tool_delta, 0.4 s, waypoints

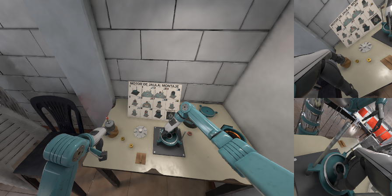R 143 599 348, 0 100 0, -93 0 -35, 20, tips 17 23 106, 17 70 108, 6 45 65. L -202 466 221, 0 100 0, 4 0 -100, 96, tips 15 12 123, 21 -106 124, 4 -106 125. Base. Camera 1431, 0 63 78, 100 0 0

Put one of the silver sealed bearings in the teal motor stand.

R500500500500500500505t500497500i499504500m500499509
